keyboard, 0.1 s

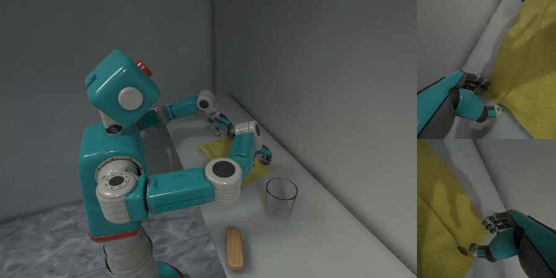R 152 512 611, -9 99 -6, 85 11 51, 33, tips 10 9 82, 14 52 83, 3 52 83, -8 52 81, -18 53 72. L 48 512 789, -7 99 -8, -99 -8 -12, 32, tips 10 -10 82, 14 -52 83, 3 -52 83, -8 -52 80, -18 -53 72. Camera 546, -2 56 83, 100 3 0

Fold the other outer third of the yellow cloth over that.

R> d5 r1 w3 l1 L> d5 r2 w2 i1 q4 l1
